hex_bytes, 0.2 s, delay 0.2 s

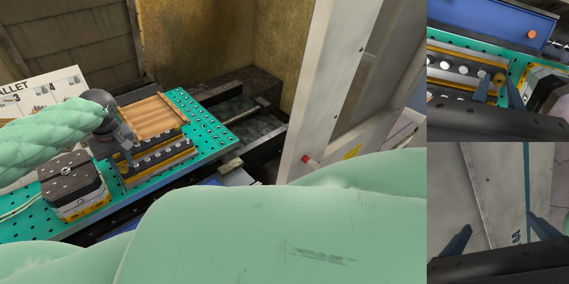R 513 843 405, -47 58 67, 36 81 -45, 110. L -286 548 478, 1 100 0, -81 0 -58, 31. Base. Camera 1568, -3 70 72, 100 4 0

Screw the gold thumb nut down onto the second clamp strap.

8008008008008008000007F880C7FA8057FF2A2B75800800800
